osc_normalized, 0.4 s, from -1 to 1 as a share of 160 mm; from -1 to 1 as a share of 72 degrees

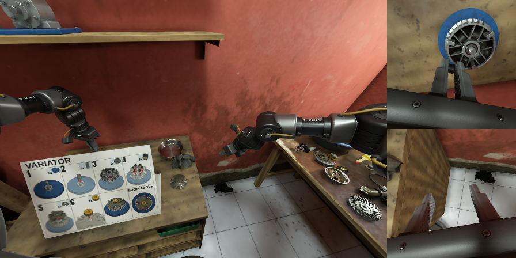R 607 -94 104, 39 31 -87, 63 -78 0, 55. L 526 595 117, 0 0 -100, 7 100 0, 11. Base. Camera 135 13 622, 77 11 -63, 14 -99 0

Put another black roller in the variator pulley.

[0.000, 0.000, 0.000, 0.000, 0.000, 0.000, 0.00, 0.001, 0.139, -0.179, -0.006, -0.003, -0.045, 1.00, 0.000, 0.000, 0.000]
